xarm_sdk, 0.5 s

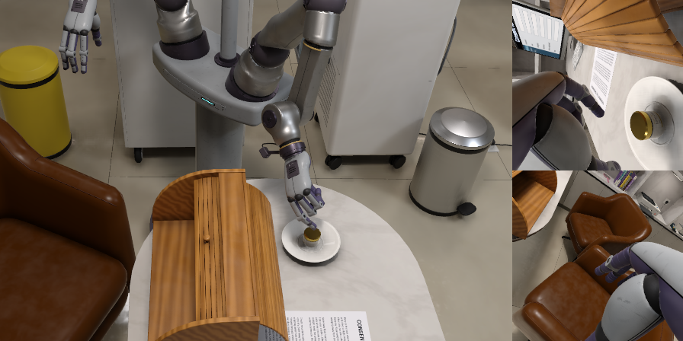R 471 -20 298, 0 0 -100, 86 51 0, 106, tips 16 -12 136, 28 115 137, 6 116 138, -18 116 134. L 320 649 105, -30 60 -74, -87 -50 -5, 34, tips 17 -12 137, 26 -90 138, 6 -36 98, -11 -31 88. Camera 1242 1202 1228, -56 -46 -68, -68 73 6
right.set_servo_cartesian([471.1, -20.2, 298.4, 179.9, -0.2, 120.9])
right.set_gripper_position(850)
right.move_thumb(16.4, -12.2, 135.7)
right.move_index(28.4, 114.7, 137.3)
right.move_middle(5.5, 115.8, 137.9)
right.move_ring(-17.6, 115.8, 133.9)
left.set_servo_cartesian([320.3, 648.9, 105.5, -176.0, 41.9, -57.5])
left.set_gripper_position(277)
left.move_thumb(16.8, -12.1, 136.7)
left.move_index(26.0, -89.9, 138.3)
left.move_middle(5.5, -35.9, 98.4)
left.move_ring(-10.9, -30.6, 87.7)

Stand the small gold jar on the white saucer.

right.set_servo_cartesian([471.0, -20.3, 298.4, 179.9, -0.2, 120.9])
left.set_servo_cartesian([301.5, 640.3, 159.3, -176.0, 41.9, -57.5])
left.set_gripper_position(281)
left.move_thumb(16.9, -12.2, 136.7)
left.move_index(25.9, -89.4, 138.3)
left.move_middle(5.5, -36.0, 98.5)
left.move_ring(-10.9, -30.6, 87.9)
